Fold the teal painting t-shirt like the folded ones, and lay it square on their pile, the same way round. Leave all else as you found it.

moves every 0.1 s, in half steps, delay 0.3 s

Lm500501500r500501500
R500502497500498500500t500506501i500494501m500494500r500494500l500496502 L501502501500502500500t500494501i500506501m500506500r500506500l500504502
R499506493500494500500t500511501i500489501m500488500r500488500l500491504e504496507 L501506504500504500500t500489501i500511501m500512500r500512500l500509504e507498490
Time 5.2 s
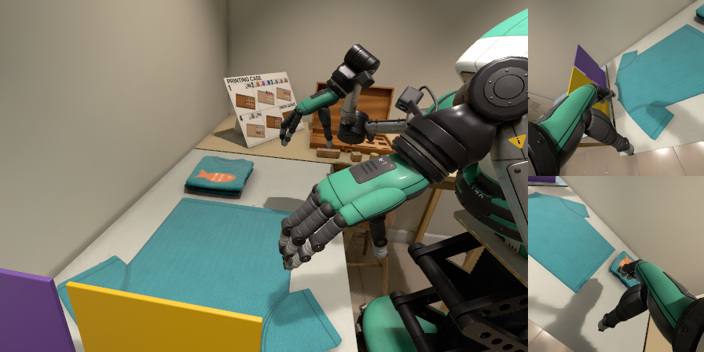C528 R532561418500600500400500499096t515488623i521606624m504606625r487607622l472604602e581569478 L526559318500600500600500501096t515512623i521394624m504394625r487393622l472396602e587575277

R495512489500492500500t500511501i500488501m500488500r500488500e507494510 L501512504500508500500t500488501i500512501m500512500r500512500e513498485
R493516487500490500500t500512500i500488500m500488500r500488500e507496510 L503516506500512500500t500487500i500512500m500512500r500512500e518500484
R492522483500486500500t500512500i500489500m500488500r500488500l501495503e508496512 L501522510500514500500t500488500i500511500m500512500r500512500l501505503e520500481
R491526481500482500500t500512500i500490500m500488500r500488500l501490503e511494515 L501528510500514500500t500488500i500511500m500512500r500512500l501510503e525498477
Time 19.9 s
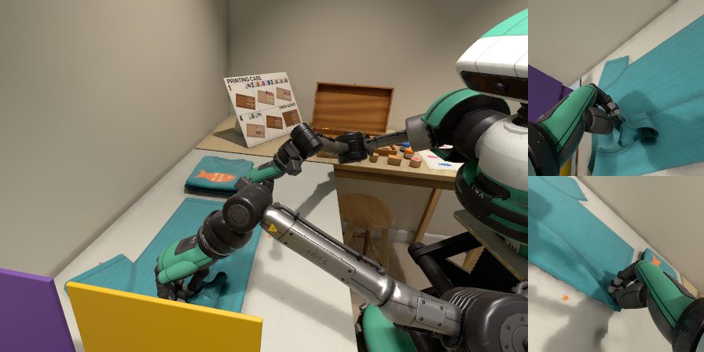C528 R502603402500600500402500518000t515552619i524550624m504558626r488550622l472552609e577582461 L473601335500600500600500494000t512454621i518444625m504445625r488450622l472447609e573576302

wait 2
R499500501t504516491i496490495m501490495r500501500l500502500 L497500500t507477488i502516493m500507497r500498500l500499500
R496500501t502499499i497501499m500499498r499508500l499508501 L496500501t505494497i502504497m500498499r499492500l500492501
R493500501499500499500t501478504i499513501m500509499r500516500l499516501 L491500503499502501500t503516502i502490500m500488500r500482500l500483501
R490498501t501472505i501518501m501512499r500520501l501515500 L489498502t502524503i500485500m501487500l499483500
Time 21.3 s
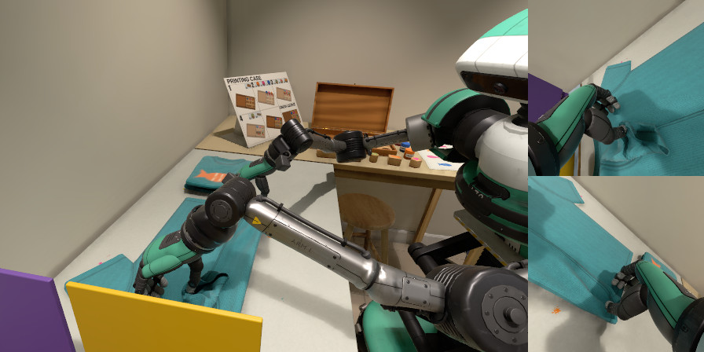C528 R496601403501600500402501517035t515522624i521571625m504572626r488571622l472574609e574579459 L466599336500600500600499491035t515478624i521428625m504429625r488429622l473426609e569570308

R494452500 L496460501499502501500
R496456501 L499460501500502500500
R499472501 L500474500500502500500
R500490500
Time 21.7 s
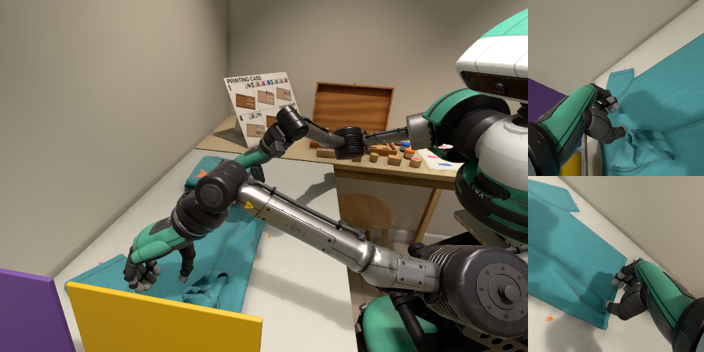C528 R493593403501600500402501518034t515522624i521572625m504572626r488571622l472574609e572575457 L464592336500600500599500489034t515478624i521429625m504429625r488428622l473426609e567565311

hold
hold
R508500500t500503500i500497500m500496500r500497500l500497500 L519498496500502500500t500498500i500502500m500503500r500503500l500503500
R516502499501498501500t500505500i500495500m500494500r500495500l500495500 L536500494500506500500t500495500i500504500m500505500r500505500l500505500e514530457
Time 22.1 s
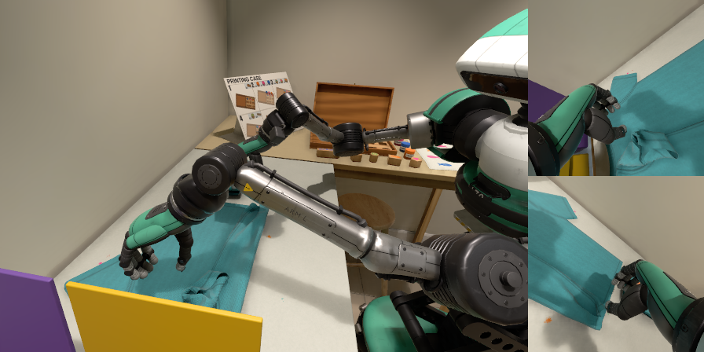C528 R492587404501600500402501518034t515522624i521572625m504572626r488571622l472574609e571573456 L464587337500600500599500488034t515478624i521429625m504429625r488428622l473426609e566562312

R518506499t500505500i500495500m500494500r500494500l500495500 L543504493501506499500i500504500r500505500l500505500
R520508498t500504500i500495500m500494500r500494500l500495500 L544506494501506499500t500496500i500504500m500505500r500505500l500505500
R520508498t500503500i500495500m500494500r500494500l500495500 L541506497501506499500t500496500i500504500m500505500r500505500l500505500
R518508499t500503500i500495500m500494499r500494500l500495500 L538508497500506500500i500504500m500505500r500505500l500505500
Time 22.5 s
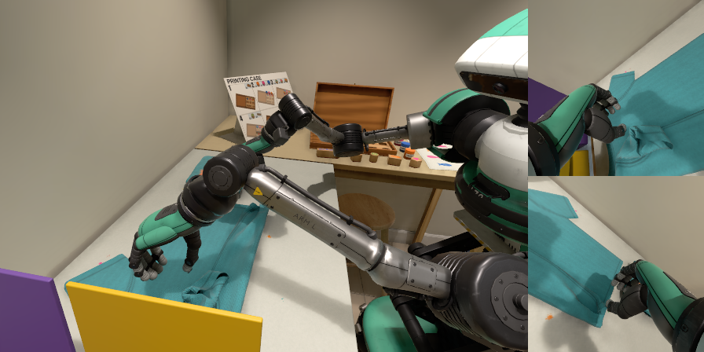C528 R494587404500600500401500517027t515526624i521568625m504567626r488568622l472570609e571573457 L468587336499600499599501485028t515475624i521432625m504433625r488432622l472430609e568565307

R520510501t500504500i500494500m500494499r500494500l500495500e508504514 L537510496500506500500t499496500i500504500m500505500r500505500l500505500
R520512501i500494500l500495500 L537512496500508497500t499496500i500505500m500505500r500505500l500505500
R523514498t499504500l500496500 L535512497500508497500t500496500i500505500m500504500r500504500l500504500
R526516498t499504500 L534516498501508499500t500496500i500505500m500503500
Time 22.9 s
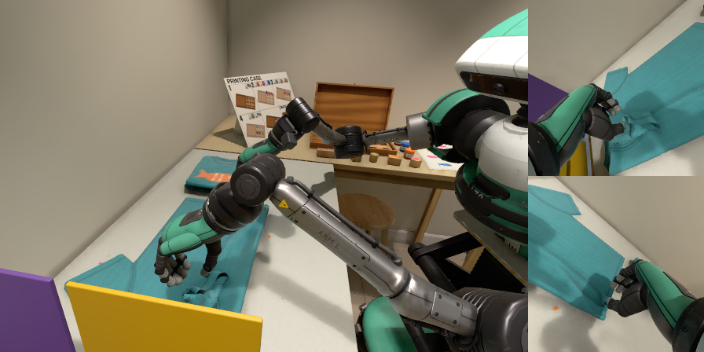C528 R498589403500600500401500517016t516530624i521562626m504560625r488560622l472564609e573576459 L477589335499600500598501481018t516471624i521437625m504438625r488438622l472436609e572572299

R524520499500500500500t500504500 L533520497501508499500t500496500
R526522498t500502499i500498499 L531522495500510500500t500497499
R523524498t501508497i500495498m500497499 L528524495500508500500t501490497i500505498m500503499
R518524499t500501500i500499500m500501500 L523526495500506500500t500499500i500501500m500501500
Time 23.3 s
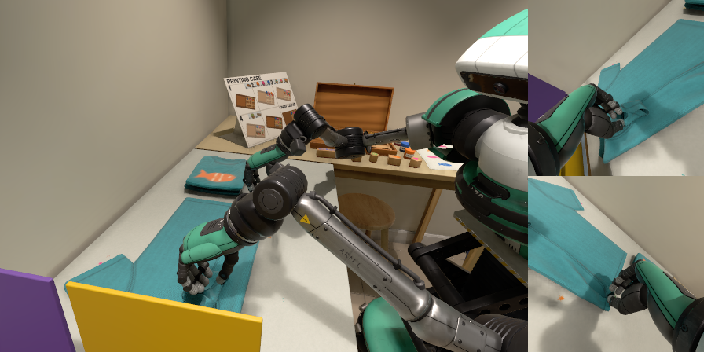C528 R503593403500600500401500517007t515534624i521557626m504557625r488557622l472559609e575578462 L485592334500600500597500475008t515466624i521443625m504443625r488443622l472441609e577577293

R511522500t501506499i500497500m500499500 L513526499t500495499i500503499m500502499
R506518500t501511496i499494498m500498499 L503522500t501491497i500505498m500502499
R496516501t502516494i499492496m500496498 L494518503t500503501i500498500m500498500
R491516503t499495502i500504501m500501501 L491516505i500497501
